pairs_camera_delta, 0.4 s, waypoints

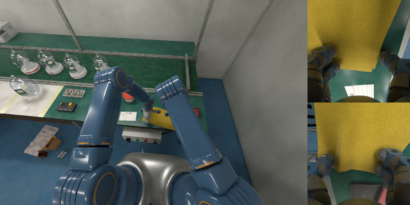R 164 134 908, 1 54 84, 10 -84 54, 65, tips 0 -49 116, 15 39 117, -15 39 117. L -41 106 925, 0 57 82, -10 82 -57, 68, tips 0 46 116, 15 -45 117, -15 -44 117. Camera 850, 0 -56 -83

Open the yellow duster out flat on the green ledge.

R: position x=-1 y=+5 z=+1 rotation rx=+0.3 ry=+0.0 rz=+0.0 grip=-7 thumb thumb_x=+0 thumb_y=+5 thumb_z=+0 index index_x=+0 index_y=-2 index_z=+0 middle middle_x=+0 middle_y=-2 middle_z=+0 | L: position x=+0 y=+3 z=+3 rotation rx=+2.0 ry=+0.3 rz=-0.2 grip=+1 thumb thumb_x=+0 thumb_y=+0 thumb_z=+0 index index_x=+0 index_y=+0 index_z=+0 middle middle_x=+0 middle_y=-1 middle_z=+1
